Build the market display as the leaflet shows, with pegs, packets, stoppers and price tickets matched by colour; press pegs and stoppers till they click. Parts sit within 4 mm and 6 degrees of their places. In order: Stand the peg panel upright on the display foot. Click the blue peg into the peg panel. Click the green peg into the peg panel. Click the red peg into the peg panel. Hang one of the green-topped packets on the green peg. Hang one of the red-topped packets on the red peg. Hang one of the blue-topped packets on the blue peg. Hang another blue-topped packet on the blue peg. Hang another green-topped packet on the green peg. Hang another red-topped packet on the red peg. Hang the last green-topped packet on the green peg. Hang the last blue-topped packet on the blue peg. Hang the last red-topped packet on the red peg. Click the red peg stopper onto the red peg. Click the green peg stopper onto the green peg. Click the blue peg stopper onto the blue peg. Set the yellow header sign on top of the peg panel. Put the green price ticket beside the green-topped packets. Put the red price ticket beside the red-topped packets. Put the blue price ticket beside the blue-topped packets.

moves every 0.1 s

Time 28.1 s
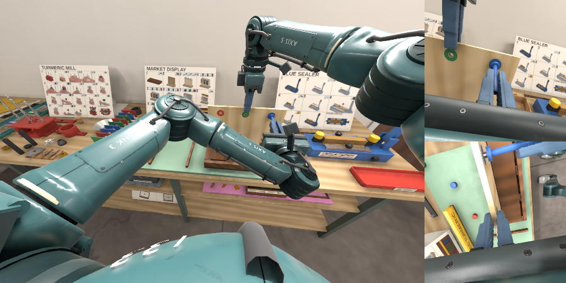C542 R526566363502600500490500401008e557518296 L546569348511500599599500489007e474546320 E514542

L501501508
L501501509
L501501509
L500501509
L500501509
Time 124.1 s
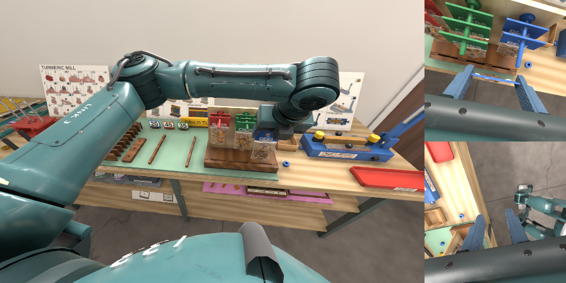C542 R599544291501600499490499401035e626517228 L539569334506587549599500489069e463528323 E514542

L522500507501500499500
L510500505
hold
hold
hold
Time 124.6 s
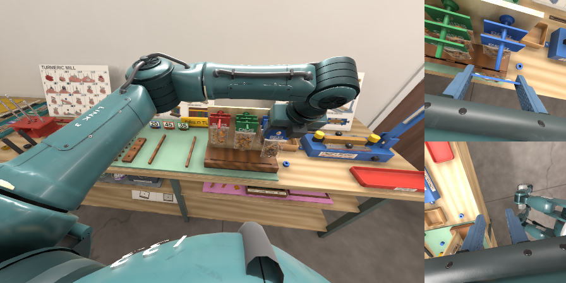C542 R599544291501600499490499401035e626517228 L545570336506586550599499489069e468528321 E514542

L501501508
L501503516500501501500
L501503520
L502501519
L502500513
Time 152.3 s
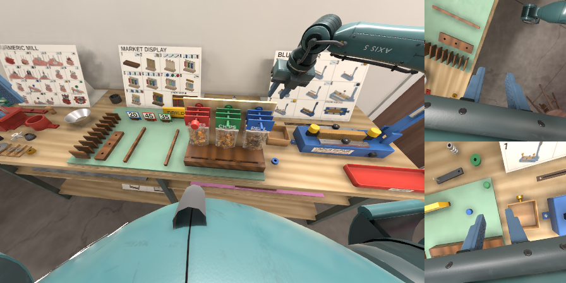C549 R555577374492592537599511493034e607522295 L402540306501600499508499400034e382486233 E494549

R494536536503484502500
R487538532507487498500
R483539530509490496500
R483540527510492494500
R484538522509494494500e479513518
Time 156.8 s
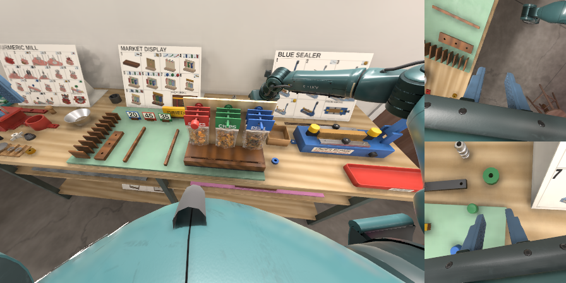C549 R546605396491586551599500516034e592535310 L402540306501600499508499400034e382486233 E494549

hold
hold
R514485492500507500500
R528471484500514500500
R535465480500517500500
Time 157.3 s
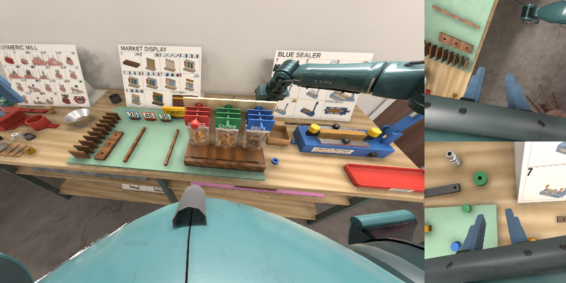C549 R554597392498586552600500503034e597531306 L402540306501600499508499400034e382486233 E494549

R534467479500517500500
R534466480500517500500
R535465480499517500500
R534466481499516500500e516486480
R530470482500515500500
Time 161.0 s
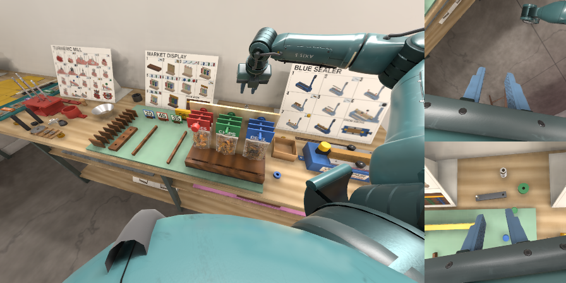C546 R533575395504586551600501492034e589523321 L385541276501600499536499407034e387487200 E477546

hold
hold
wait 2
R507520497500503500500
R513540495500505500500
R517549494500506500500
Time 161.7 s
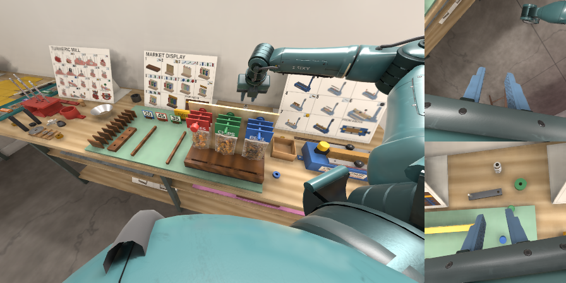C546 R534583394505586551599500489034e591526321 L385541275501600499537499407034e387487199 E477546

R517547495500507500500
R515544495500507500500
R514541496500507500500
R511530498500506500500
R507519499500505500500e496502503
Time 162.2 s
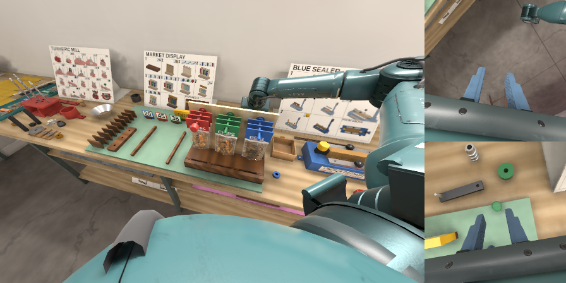C546 R542605391512586550597500476034e592534321 L385541275501600499537499407034e387487199 E477546

R503509500
hold
R500500500
hold
R500502501
R501512506
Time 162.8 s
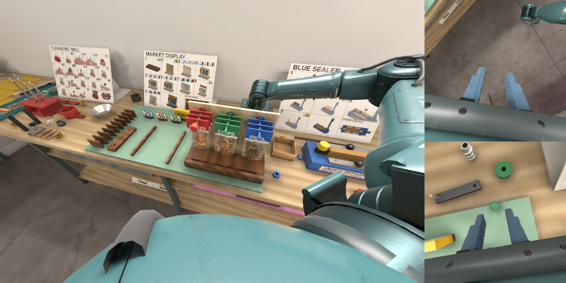C546 R543607392513586550597500474034e591533322 L385541275501600499537499407034e387487199 E477546

R503522511
R503524513
R502519511
R501511507
R501505503500500500466
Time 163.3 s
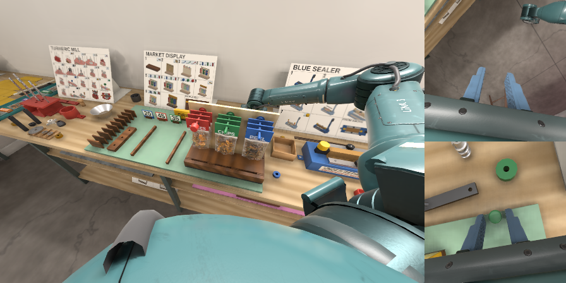C546 R544617397513586549597500474034e587537325 L385541275501600499537499407034e387487199 E477546

R501502502
hold
hold
hold
hold
hold
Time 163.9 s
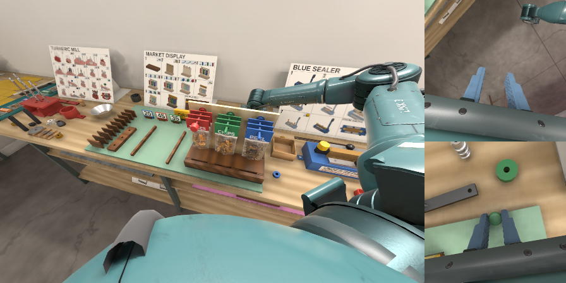C546 R544618398513586549597500474021e587537325 L385541275501600499537499407034e387487199 E477546

R487484490495507505500
R473468479490515511500
R466459476487519513500
R466459476486519514500
R466458477486519514500
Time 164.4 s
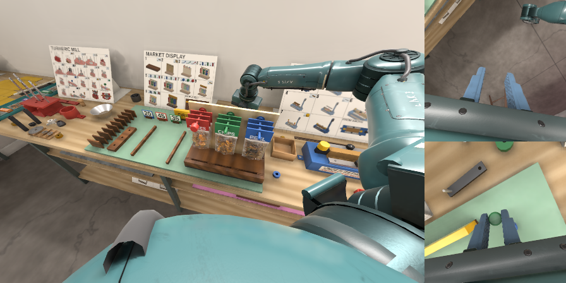C546 R530601387505596529584511447021e585532325 L385541275501600499537499407034e387487199 E477546

R466456476486519514500e492483502
R464454476486518514500
R464453477487518514500
R464454477486519514500
R463454476486519514500
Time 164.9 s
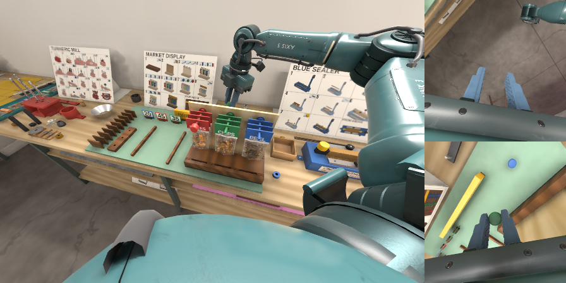C546 R511577374486599505557513418021e580525327 L385541275501600499537499407034e387487199 E477546

R461456474487518514500
R461459472487518514500e492486500
R459464469486518514500
R458468467486518514500
R457475464486517514500
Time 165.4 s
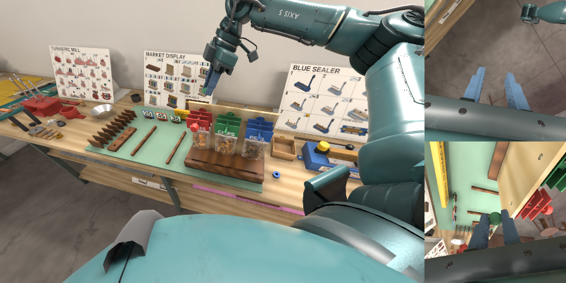C546 R491558359463592492527502404021e576519327 L385541275501600499537499407034e387487199 E477546

R455482461485517514500
R454489459485518514500
R455494458486518514500e497499501
R456496459486518514500e497496500
R458496462487517514500
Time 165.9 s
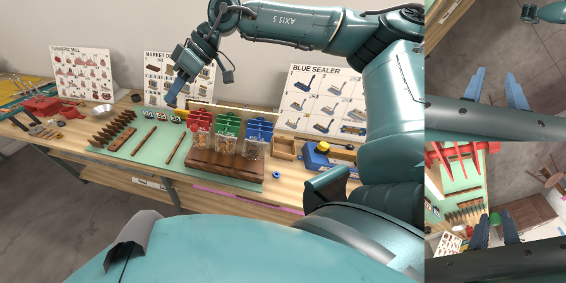C546 R466551337437576486496479402021e574518328 L385541275501600499537499407034e387487199 E477546

R467497471490513511500
R478497481493508507500
R489498491496504504500
hold
hold
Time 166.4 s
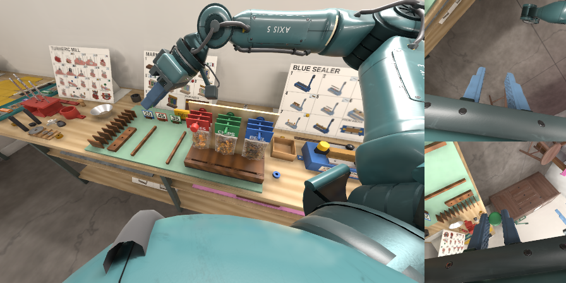C546 R455550327427567487486466407021e571517328 L385541275501600499537499407034e387487199 E477546

hold
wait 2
B500501498
B500502493
B499505485
B498508477
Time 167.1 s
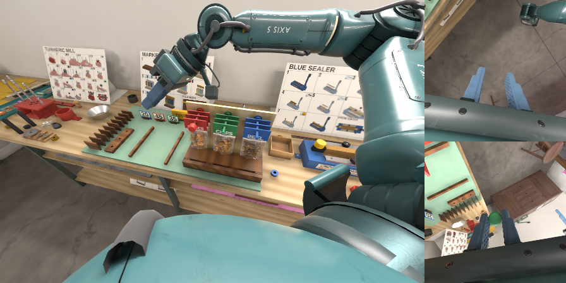C546 R455550327427567487486466407021e571517329 L385541275501600499537499407034e387487199 E477546

B498510469
B498513462
B498515455
B497517449
B497519442
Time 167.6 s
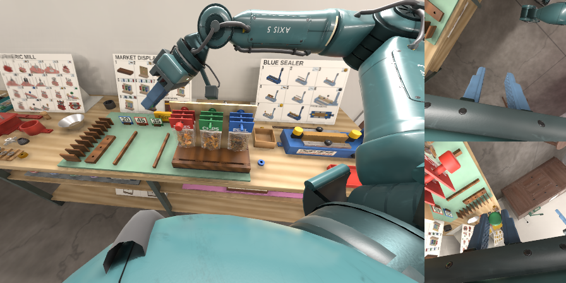C546 R455550327427567487486466407021e570517330 L385541275501600499537499407034e388487198 E477546

B497521437
B497523432
B497524428
B496526424
B496527421
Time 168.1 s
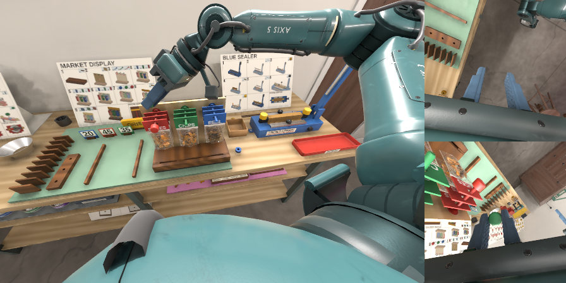C546 R455550327427567487486466407021e569517331 L385541275501600499537499407034e389487197 E477546

B496527419
B497527417
B497528416
B497528417
B496528418
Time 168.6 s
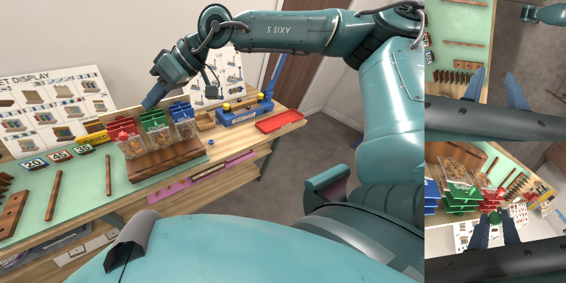C546 R455550327427567487486466407021e572517328 L385541275501600499537499407034e387487199 E477546

B496527419
B497526421
B497525425
B497524429
B497522433
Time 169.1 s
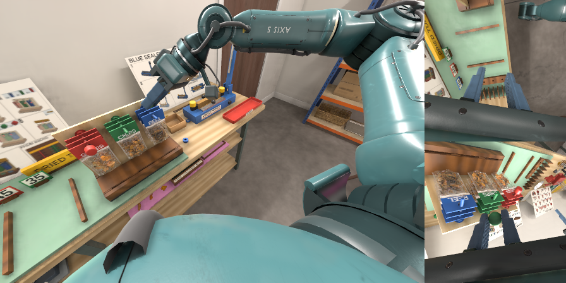C546 R455550327427567487486466407021e572517328 L385541275501600499537499407034e387487199 E477546

B497520438
B497519443
B497517450
B497515457
B498512464
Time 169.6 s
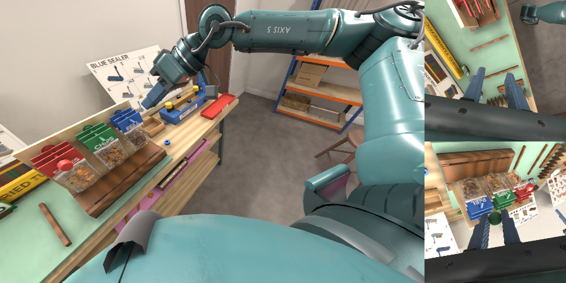C546 R455550327427567487486466407021e572517328 L385541275501600499537499407034e387487200 E477546

B499509470
B499507478
B499505486
hold
hold
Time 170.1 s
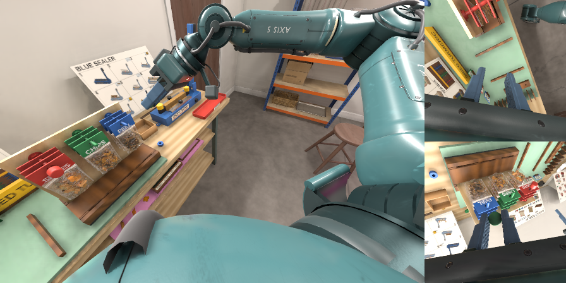C546 R455550327427567487486466407021e572517328 L385541275501600499537499407034e387487200 E477546

hold
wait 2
E505499
E524498
E555496
E589493
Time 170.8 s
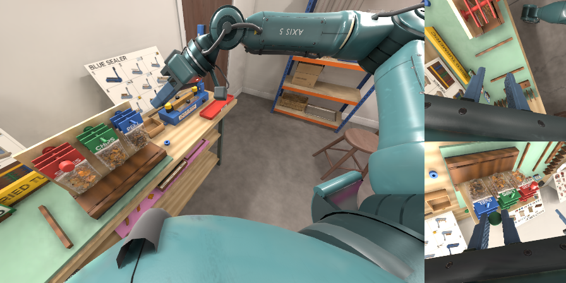C546 R464550330426567493478466408021e580517321 L389541284501600499529499404034e384487209 E482546

E618491
E637489
E645489
E640489
E623491
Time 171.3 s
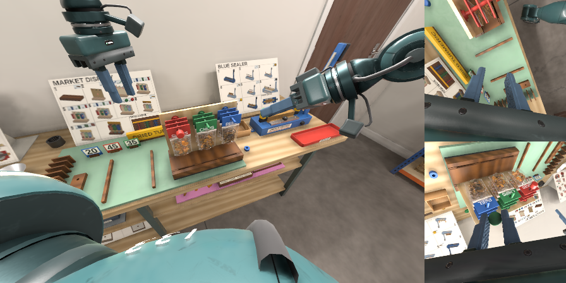C543 R535551327439567543424466444021e618518245 L448542340500600499460499408034e396488285 E522543

E596493
E560496
hold
hold
hold
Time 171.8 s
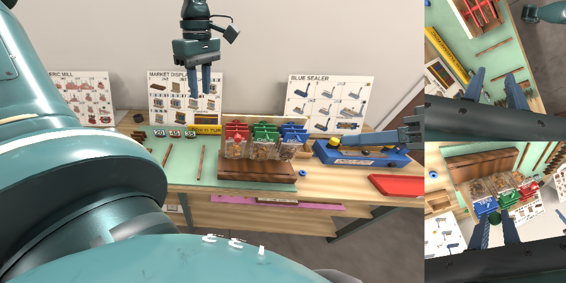C541 R565552308457567561410466473021e615518203 L487543350500600499432499427034e420488315 E542541

hold
hold
hold
R486514508504506503500
R472527515507512507500
R467529515506511509500
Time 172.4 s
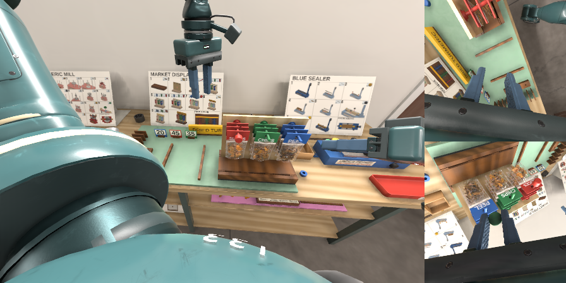C541 R560557311460562568409463479021e615517205 L488543350500600499431499427034e420488316 E542541

R470524514504507509500
R471521515502506511500e493497529
R469519516499506515500e502526530
R470514516499507516500
R477509514501510514500
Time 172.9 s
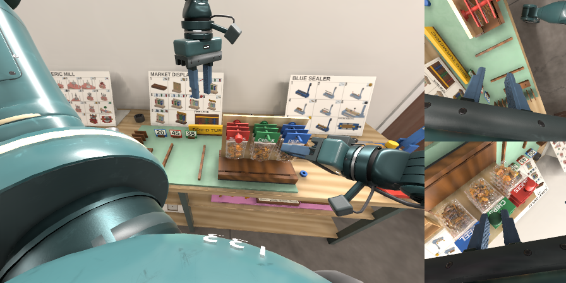C541 R544568319456551574418444490021e613524220 L488543350500600499431499427034e421488315 E542541

R482505511503513512500
R485503510505516511500
R488501509506515509500
R492501507505512506500e491536513
R496501504503508503500e494519508
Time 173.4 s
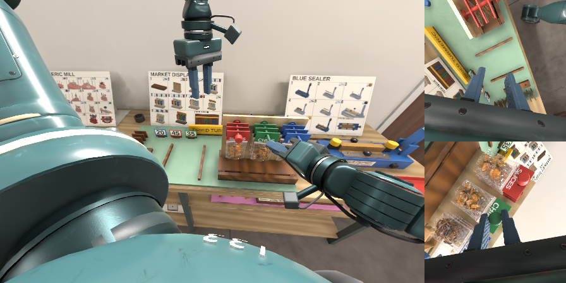C541 R536570325469537588429430505021e612552228 L488543350500600499431499427034e421488316 E542541

R499500502e497507504
Re500500501
R500500500500500500500
hold
R500500500
R500500502
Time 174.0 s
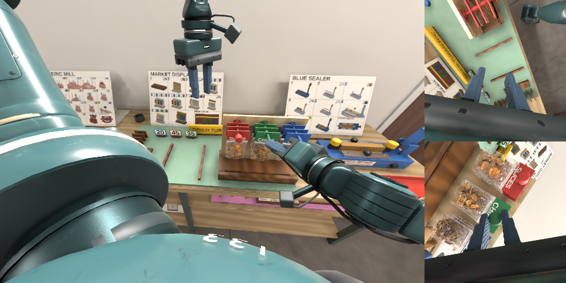C541 R536570325471537588430429506021e611553230 L488543350500600499431499427034e421488316 E542541

R500500504
R500500505
R501500505
R501500505
R500500505
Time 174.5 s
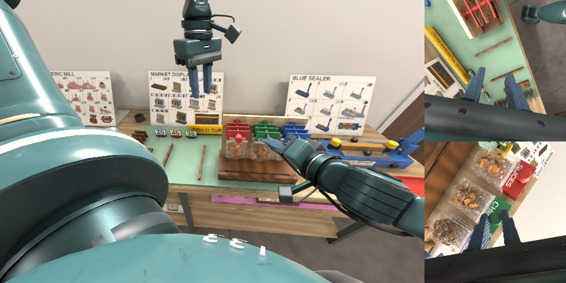C541 R536570328470537588430429506021e611553231 L488543350500600499431499427034e421488316 E542541

R500500505
R501500505
R501499505
R501498505
R500498506
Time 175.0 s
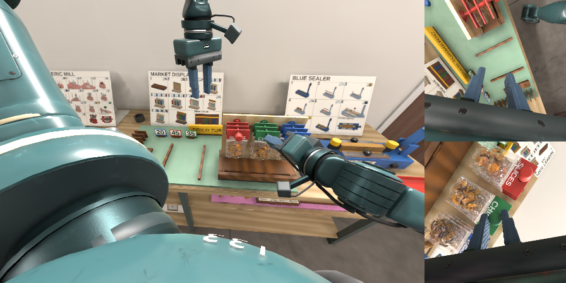C541 R536569330470537588429429506021e610553232 L488543350500600499431499427034e421488316 E542541

R500499506
R500499505
R500499504
R500500505
R501500506
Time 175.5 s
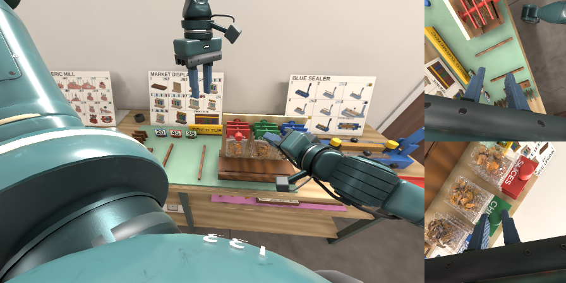C541 R536569333470537588430429506021e609552234 L488543350500600499431499427034e421488316 E542541

R500500500500500500500
hold
R500500501501500500500
hold
hold
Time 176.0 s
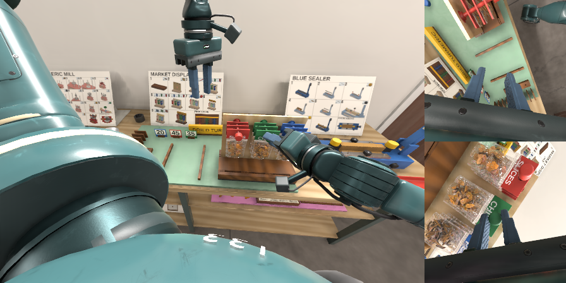C541 R536569333470537588430429506021e609553234 L488543350500600499431499427034e421488316 E542541

hold
hold
R501499499
R500499497
R500500496
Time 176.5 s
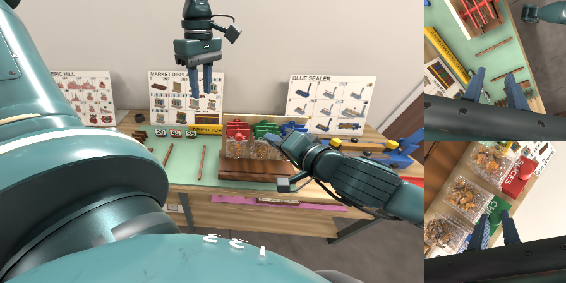C541 R536569332470537588430429506021e609553233 L488543350500600499431499427034e421488315 E542541

R500500497
R500500498
hold
hold
hold
